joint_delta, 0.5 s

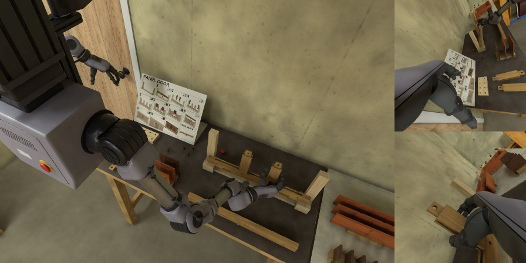R joints -4 32 67 82 35 48, 475 -628 159, 100 -1 2, -1 -100 2, 54, tips 15 12 124, 24 81 126, 5 81 125, -11 40 65, -27 38 58. L joints 22 41 107 -107 96 143, 440 260 374, 0 1 -100, -50 87 1, 96, tips 15 12 123, 26 -105 124, 5 -106 125, -16 -106 122, -40 -102 103. Torso joints 730. Base. Camera -254 -575 1141, 60 29 -74, 45 -89 2

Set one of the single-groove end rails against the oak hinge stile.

R439510547488526517499t500500500i500500500m500499500r500500501l500499501 B500500500
